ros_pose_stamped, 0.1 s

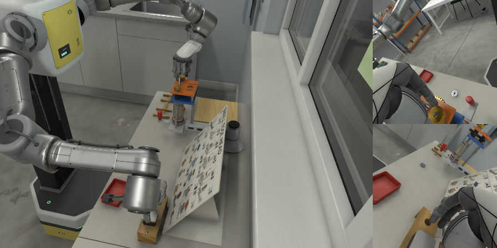R 619 -498 122, -1 -1 -100, -1 100 -1, 58, tips 13 14 134, 26 87 136, 7 88 136, -11 43 71. L 595 43 290, 1 0 -100, 53 85 0, 19, tips 15 -26 134, 16 -75 136, 7 -47 80, -11 -43 71. Base. Camera 779 -954 816, -12 78 -61, 98 19 5
right_pose: {position: {x: 0.6185, y: -0.4975, z: 0.1222}, orientation: {x: 0.007, y: -1.000, z: 0.003, w: 0.004}}
right_gripper: {position: 0.0575}
right_thumb: {thumb_x: 0.0125, thumb_y: 0.0137, thumb_z: 0.1342}
right_index: {index_x: 0.0261, index_y: 0.0873, index_z: 0.1355}
right_middle: {middle_x: 0.0068, middle_y: 0.0875, middle_z: 0.1356}
right_ring: {ring_x: -0.0109, ring_y: 0.0434, ring_z: 0.0711}
left_pose: {position: {x: 0.5952, y: 0.0428, z: 0.2899}, orientation: {x: 0.274, y: 0.962, z: 0.000, w: 0.006}}
left_gripper: {position: 0.0189}
left_thumb: {thumb_x: 0.0145, thumb_y: -0.0261, thumb_z: 0.1342}
left_index: {index_x: 0.0161, index_y: -0.0752, index_z: 0.1356}
left_middle: {middle_x: 0.0069, middle_y: -0.0471, middle_z: 0.0798}
left_ring: {ring_x: -0.0106, ring_y: -0.0434, ring_z: 0.0712}
base: {forward: 0.0000, left: 0.0000, turn_left: 0.000}

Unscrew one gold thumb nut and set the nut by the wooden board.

right_pose: {position: {x: 0.6186, y: -0.4979, z: 0.1220}, orientation: {x: 0.007, y: -1.000, z: 0.003, w: 0.005}}
right_thumb: {thumb_x: 0.0126, thumb_y: 0.0137, thumb_z: 0.1342}
right_index: {index_x: 0.0261, index_y: 0.0872, index_z: 0.1355}
right_middle: {middle_x: 0.0068, middle_y: 0.0873, middle_z: 0.1356}
right_ring: {ring_x: -0.0110, ring_y: 0.0440, ring_z: 0.0705}
left_pose: {position: {x: 0.5952, y: 0.0415, z: 0.2899}, orientation: {x: 0.491, y: 0.871, z: 0.002, w: 0.002}}
left_thumb: {thumb_x: 0.0151, thumb_y: -0.0267, thumb_z: 0.1343}
left_index: {index_x: 0.0159, index_y: -0.0747, index_z: 0.1356}
left_middle: {middle_x: 0.0068, middle_y: -0.0472, middle_z: 0.0797}
left_ring: {ring_x: -0.0107, ring_y: -0.0439, ring_z: 0.0712}
